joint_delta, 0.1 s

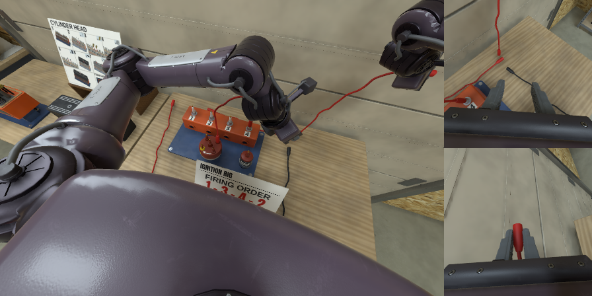R joints 117 29 -121 79 -82 -39 64, 693 -350 1236, 62 -67 -42, -62 -8 -78, 16. L joints 78 28 -72 121 -74 -29 125, 447 -63 1127, 43 -47 -77, -74 -67 -1, 46. Torso joints 824. Base. Camera 118 24 1516, 44 18 -88, 38 -93 0

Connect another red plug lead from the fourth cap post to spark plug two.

R504496505498494503502484 B500500500
